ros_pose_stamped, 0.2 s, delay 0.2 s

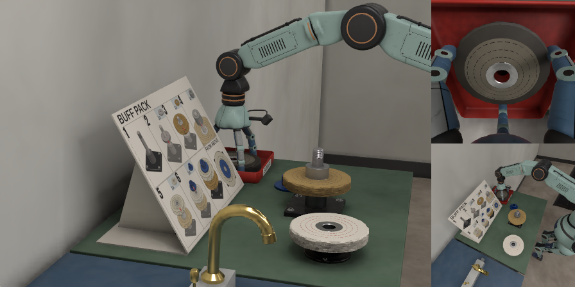R 662 37 28, 1 0 -100, 29 96 0, 142, tips 0 -82 145, 68 38 147, -68 38 147. Base. Camera -141 1644 580, 45 -85 -27, -88 -47 1
pose: {position: {x: 0.6623, y: 0.0373, z: 0.0278}, orientation: {x: 0.148, y: 0.989, z: -0.002, w: 0.005}}
gripper: {position: 0.1421}
thumb: {thumb_x: 0.0000, thumb_y: -0.0819, thumb_z: 0.1455}
index: {index_x: 0.0679, index_y: 0.0379, index_z: 0.1472}
middle: {middle_x: -0.0679, middle_y: 0.0384, middle_z: 0.1470}
base: {forward: 0.0000, left: 0.0000, turn_left: 0.000}

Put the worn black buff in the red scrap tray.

pose: {position: {x: 0.6625, y: 0.0373, z: 0.0229}, orientation: {x: 0.148, y: 0.989, z: -0.002, w: 0.005}}
gripper: {position: 0.1277}
thumb: {thumb_x: 0.0000, thumb_y: -0.0680, thumb_z: 0.1494}
index: {index_x: 0.0429, index_y: 0.0268, index_z: 0.1522}
middle: {middle_x: -0.0420, middle_y: 0.0272, middle_z: 0.1521}
base: {forward: 0.0001, left: 0.0000, turn_left: 0.000}
